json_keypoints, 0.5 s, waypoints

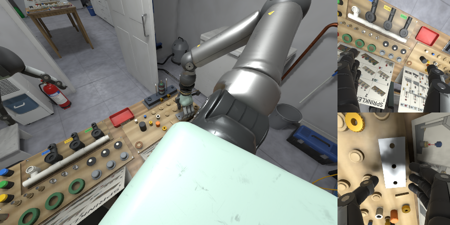R 272 -499 43, -2 5 -100, -88 47 4, 58, tips 0 -39 145, 23 37 147, 0 37 146, -23 36 147. L 556 -67 363, 0 0 -100, 0 -100 0, 126, tips 0 76 145, 23 -74 147, 0 -74 147, -23 -74 147. Camera 95 -67 621, 33 -52 -79, -84 -54 0
{"right": {"points": [274.3, -505.0, 162.8, 306.2, -516.9, 41.2, 237.0, -480.4, 44.8], "thumb": [0.0, -38.9, 144.8], "index": [23.0, 36.9, 146.6], "middle": [0.0, 37.2, 146.4], "ring": [-23.0, 36.4, 146.8]}, "left": {"points": [556.7, -67.6, 482.9, 556.4, -140.3, 362.7, 556.4, 5.8, 363.1], "thumb": [0.0, 75.8, 144.9], "index": [23.0, -74.1, 146.5], "middle": [0.0, -74.1, 146.5], "ring": [-23.0, -74.1, 146.5]}}

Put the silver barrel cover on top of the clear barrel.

{"right": {"points": [272.9, -503.4, 139.0, 304.7, -515.3, 17.5, 235.7, -478.9, 21.0], "thumb": [0.0, -38.6, 144.8], "index": [23.0, 37.2, 146.6], "middle": [0.0, 37.1, 146.4], "ring": [-23.0, 36.7, 146.8]}, "left": {"points": [556.5, -67.4, 482.9, 556.3, -140.3, 362.8, 556.3, 5.8, 363.0]}}
